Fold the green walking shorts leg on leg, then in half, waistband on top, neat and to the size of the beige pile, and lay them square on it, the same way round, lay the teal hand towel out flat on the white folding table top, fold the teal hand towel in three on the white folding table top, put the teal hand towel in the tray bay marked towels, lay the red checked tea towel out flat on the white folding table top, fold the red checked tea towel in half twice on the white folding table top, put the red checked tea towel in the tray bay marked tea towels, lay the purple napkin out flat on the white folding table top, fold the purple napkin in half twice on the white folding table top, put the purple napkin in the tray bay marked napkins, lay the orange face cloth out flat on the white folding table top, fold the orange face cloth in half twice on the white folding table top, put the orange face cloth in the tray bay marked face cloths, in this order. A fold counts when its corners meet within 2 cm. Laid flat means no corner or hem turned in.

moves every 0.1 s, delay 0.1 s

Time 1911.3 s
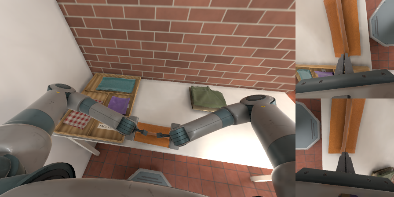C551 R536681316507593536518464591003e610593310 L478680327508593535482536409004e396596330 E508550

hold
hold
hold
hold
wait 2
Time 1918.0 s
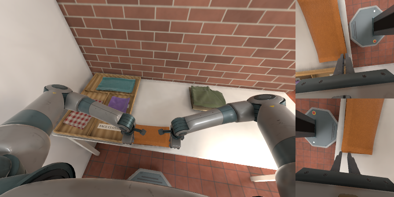C551 R536687305500600501514499599023e615589308 L472687310500600501486501401007e393595329 E508550

R504518502 L501515498
R502515501500500500495 L501511499500500500503
R500511500 L501508500500500500503
R499507499 L501506500500500500497
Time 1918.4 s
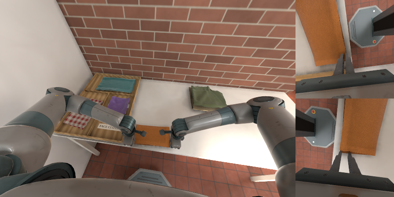C551 R538693306500600500514500599021e615591307 L472693310500600500486500401010e394598327 E508550

hold
L500502499
hold
hold
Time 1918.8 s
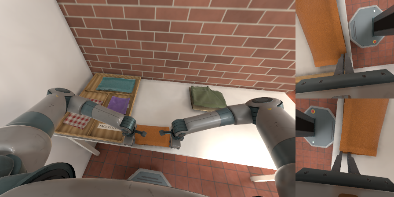C551 R538695307500600500514500599020e615592307 L472694310500600500486500401004e394599328 E508550

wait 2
L499501499
L498501499
L496501500
L495501500
L493501500
L493501500
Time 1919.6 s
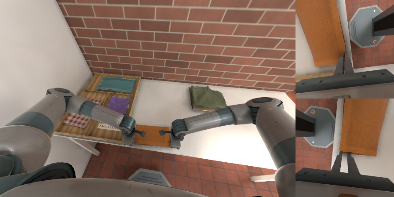C551 R538695307500600500514500599020e615592307 L471694311501600500486500401004e393599327 E508550

L494501500
L495501500
hold
hold
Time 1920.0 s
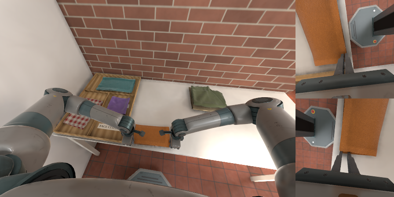C551 R538695307500600500514500599020e615592307 L470694311501600500485500401004e392598327 E508550

L497501499
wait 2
R500500499 L497500499
R501498498 L498498499
R501494499 L498494499
R501490499500500500504 L499490499500500501506
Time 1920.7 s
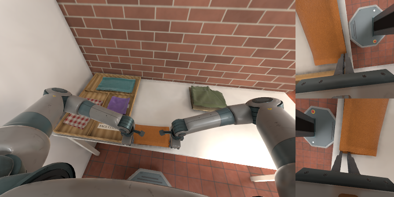C551 R538694306500600500514500599020e615592307 L470693311501600500486500401004e391598327 E508550

R501484499 L501486499500503501500
R502479498500500500497 L503482499500507500506
R505473498 L506476499500510500500
R508470498500500500503 L508473499500512500504
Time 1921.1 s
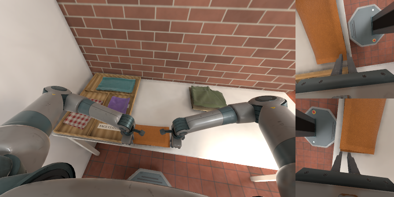C551 R538690306500600500514500599021e616590307 L470689310500600500482500402017e392596328 E508550

R510471498 L509473500500511500500e511481514
R509475498 L508476501500509500500e510482513
R507483498 L506484500e508487509
L503491499500503500500e505493505
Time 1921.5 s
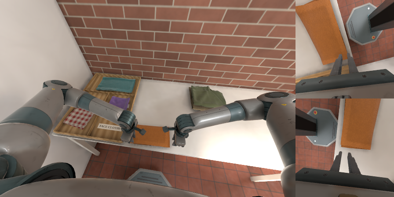C551 R541681306500600500514500599024e620584307 L473681311500600500471500404021e394591331 E508550

Le503497502
hold
hold
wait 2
R504498499 L504498499500496500500
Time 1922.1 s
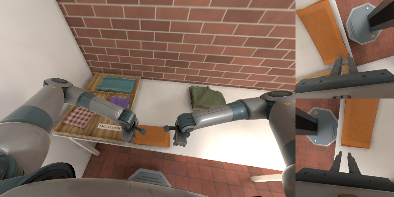C551 R542680306500600500514500599024e621582307 L473680311500600500469500405021e395589332 E508550

R509496499500500500504 L509496499500491500505
R516494499 L514494499500485500500
R522493499 L517492499500481500500
R526493499e521485486 L520492500500478500500
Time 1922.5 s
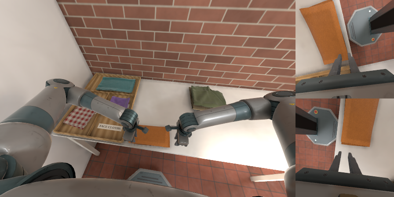C551 R545679306500600500514500599028e623581305 L476679311500600500479500402026e397590333 E508550

R527493498 L522493501500477500500
R527493499 L522494502500477500500
R527493499 L523495501500477500500
R526492499 L523496501500477500504
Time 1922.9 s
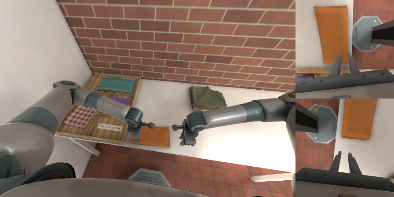C551 R554677306500600500514500599028e632576299 L483677312500600500506500400026e403594334 E508550

R525491499500500499504 L525496500500477500503
R525491498 L524497500500477500500
R525492498 L525497501501477500500
R525492498500500500500 L526498502501477500500
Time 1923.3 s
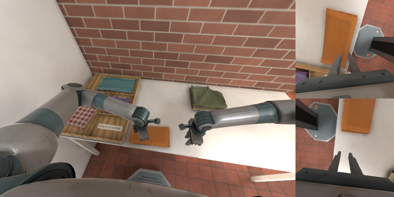C551 R561674306500600500514500599032e636573295 L490676312500600500528500404029e408598334 E508550

R525493499 L528499501500477500503
R525493498 L529499502500476500500
R524493498 L528499501500476500500
R524492498e516486481 L528500501501477500500
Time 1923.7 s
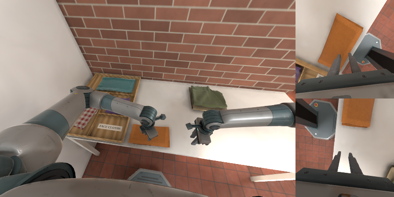C551 R569672306500600500514500599032e643570288 L499676313500600500551500414032e416602334 E508550

R524491499500500500505 L527500501501477501500e529511499
R524491499 L528501502501477501500e531510499
R524491500 L528502503501477502503
R524492500 L528504502502477502500
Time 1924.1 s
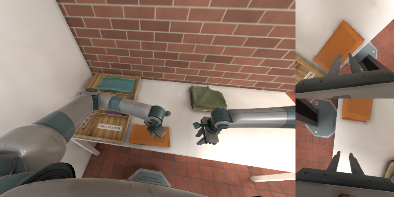C551 R576670305500600500514500599037e648565282 L508676314498600500571501430032e425606334 E508550

R523491500 L529506502502477502503
R522492500 L529508502502477502500
R522493499 L529510502502477502500
R522493499 L530511502502477502500
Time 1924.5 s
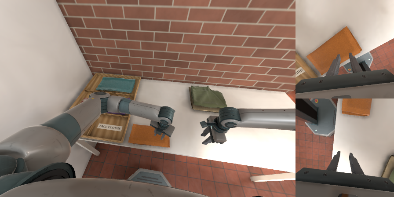C551 R584668306499600500513500599037e652562275 L517678315495600501586504450036e436610332 E508550

R522493499500500499505 L531511503502477502500
R522494499 L531512502502477502500
R521494498 L531512503502477502505
R519495498 L528510503502480502500
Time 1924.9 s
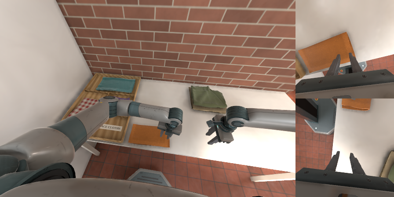C551 R591666306500600500513500599042e655560268 L527682316492600501596508473036e446615329 E508550

R515495499 L522508502501484501496
R509496499 L514505501501490500500
R504497499500500500503
hold
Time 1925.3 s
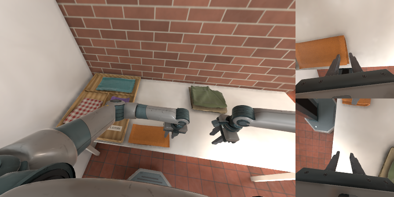C551 R596665306500600500513500599045e657558263 L534685317491600500599509490037e455618325 E508550

R500499499500501500495
R499499499
hold
hold
hold
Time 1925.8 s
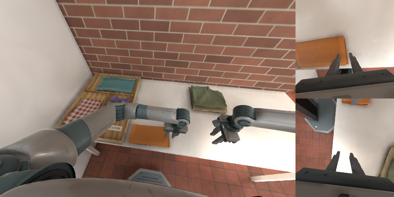C551 R596665306500600500514500599040e657558262 L534685317491600501599509491037e455618325 E508550

hold
hold
R497499499 L498499500
hold
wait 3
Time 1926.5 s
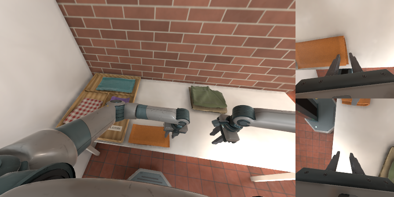C551 R596665306500600500514500599040e657559262 L534685317491600501599509490037e455618325 E508550

L499505499
L499511499
L499518499e502503496
L499521500
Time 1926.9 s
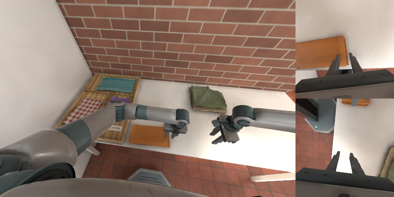C551 R595665306500600500514500599040e657559263 L534687317491600501599509490037e455618325 E508550

L499521500
L498520500
L498515500
L498510500
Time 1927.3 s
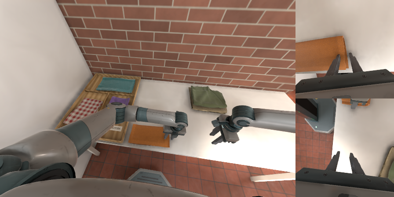C551 R595665306500600500514500599040e657559263 L534694317491600501599509490037e455620323 E508550

L498506500
R499499500
hold
hold
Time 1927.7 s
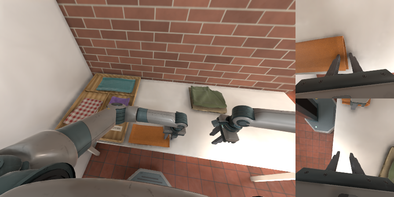C551 R596665306500600500514500599040e657559263 L534695318491600501599509490037e456621323 E508550

L497504500500500500497
L496504500500500500490
L496504500500500501500
L495504500
L494504500500500501500
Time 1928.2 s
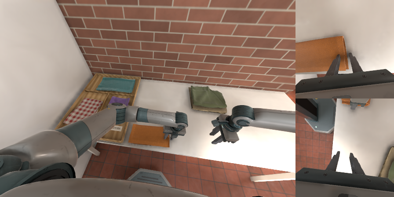C551 R596665306500600500514500599040e657559263 L534695317490599501599510490037e456621323 E508550

L493504500501500502500
L494504500501500502493
L494504500500500502490
L494505500500500502500
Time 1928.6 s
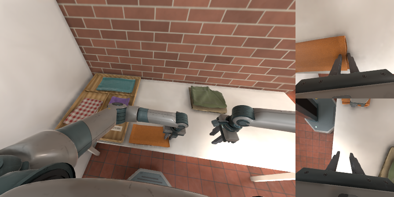C551 R596665306500600500514500599040e657559263 L533695318487599501599513490020e456621323 E508550

L493505499500500502500
hold
hold
L495505499500500501496
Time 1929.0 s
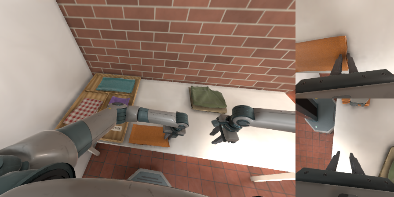C551 R595665306500600500514500599040e657559263 L532695318486599501598514490020e457620323 E508550

L496505499500500501509
hold
hold
hold
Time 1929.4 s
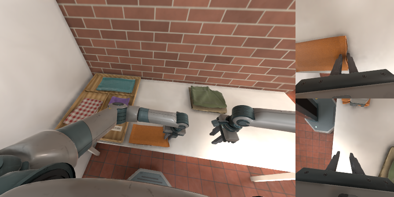C551 R595665306500600500514500599040e657559263 L532695318485599501598515490020e457620323 E508550

hold
L497505499500500501495
L497505499500500502490
L496505499500500503500
L495506499500500504495
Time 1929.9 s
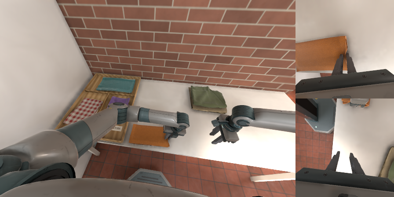C551 R595665306500600500514500599040e657559263 L532695318484599502598516490014e458620323 E508550

L494506499
L493506499500500502494
L492505499
L492504499500500501495
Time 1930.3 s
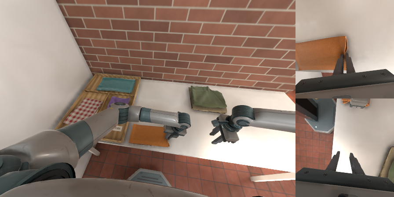C551 R595665306500600500514500599040e657559263 L531695318482598502598519490009e459620323 E508550

L492503499500499501495
L493504499
L494504499
L495505499500500500500
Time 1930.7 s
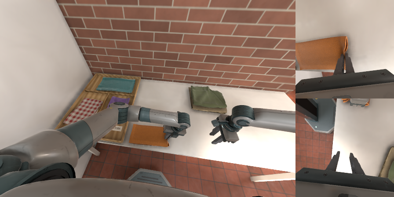C551 R595665306500600500514500599040e657559263 L530694318481598502598519491006e459620323 E508550

hold
hold
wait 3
L496504498499500499500
L496501497499500497500
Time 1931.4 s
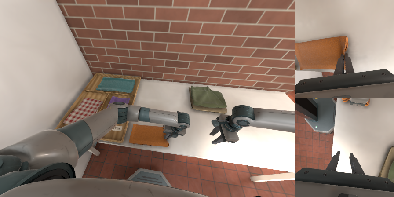C551 R596665306500600500514500599040e657559263 L530694318481598502598519491006e458620324 E508550

L496497497499500495500
L496492497499500494500
L495487498499500493500
L494482499499500493500
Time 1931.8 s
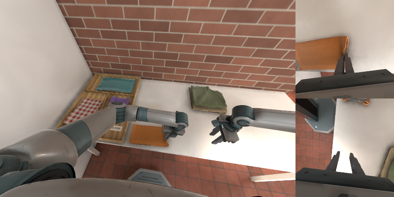C551 R596665306500600500514500599040e657559263 L529692317486599502599514490005e453620324 E508550

L494481500499500494500
L495483500499500495500e487493508
R499499499
L498494500
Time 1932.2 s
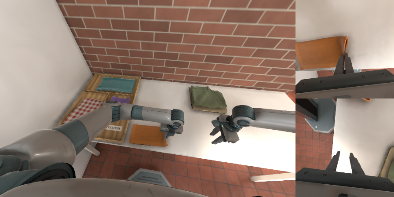C551 R596665306500600500514500599040e657559263 L528688317492600501599508490005e449619325 E508550

hold
hold
hold
L495493500500500498500
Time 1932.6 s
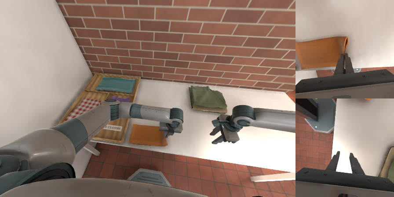C551 R596665306500600500514500599040e657559262 L528686318493600500599507490005e448618326 E508550

L491487500500500497500
L485480501500500494500
L480476501499500493500
L476474502499500492500
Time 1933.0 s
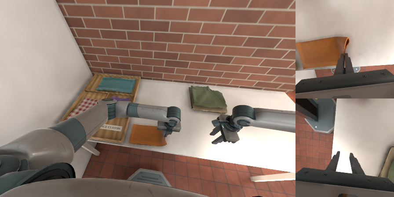C551 R595665306500600500514500599040e657559262 L525682318497600500599503490005e444617327 E508550

L474473503499500492500
L471473503499500491500
L468473503499500491500
L465477503499500490500
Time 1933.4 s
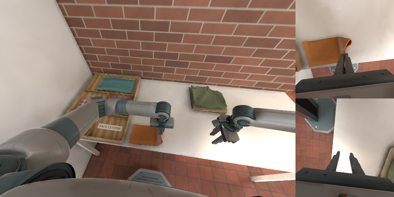C551 R596665306500600500514500599040e657559262 L517674319506600499599494490005e431615329 E508550

L463483502499500490500
L461489502499500490500
L461493503499500490500e437492485
L463499503499500490500e439492482
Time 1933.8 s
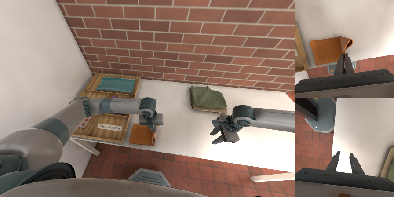C551 R596665306500600500514500599040e658559262 L506669320517599499598483490005e414613327 E508550

L466505503499500490500
L469512503499500491500
L471516502499500491500
L472518502499500492500
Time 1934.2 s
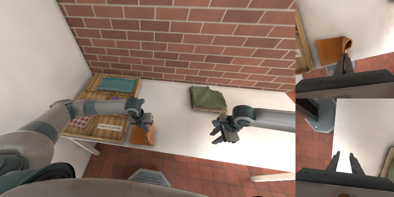C551 R596665306500600500514500599040e658559262 L495671321527596497596472491005e392611319 E508550

L473518501499500493500
L474519500500500494500
L476519499500500494500
L480516499500500495500
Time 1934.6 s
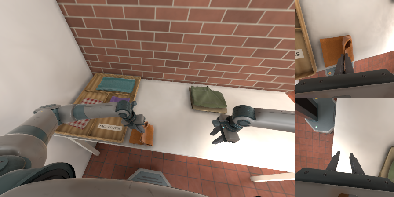C551 R596665306500600500514500599040e658559262 L487677322534594496594466491005e380611311 E508550

L485512499500500496500
hold
hold
hold
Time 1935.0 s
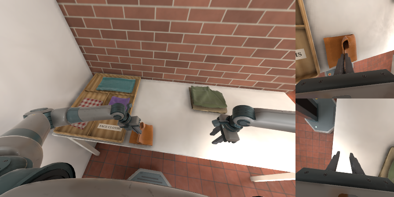C551 R596665306500600500514500599040e658559262 L484680322537593496592463491005e376611307 E508550

hold
hold
L496501499500500499500
L492503500500500498500
L488506500500500496500
